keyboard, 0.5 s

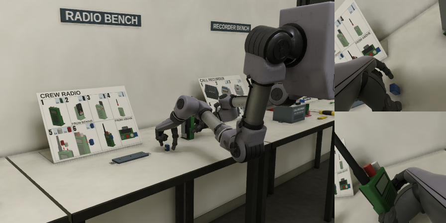R 106 386 1522, -70 50 -51, -59 -1 81, 54, tips 15 13 124, 24 82 125, 5 82 125, -12 43 55, -28 40 51. L -4 402 1316, -3 100 3, 81 4 -59, 34, tips 15 -13 125, 24 -81 125, 5 -44 75, -11 -40 66, -27 -37 59. Base. Camera 1229, 0 19 98, 100 1 0

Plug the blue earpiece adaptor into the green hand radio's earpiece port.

R> x15 index 0 -1 -1 L> f1 x15 thumb 0 -7 0 index -1 7 0
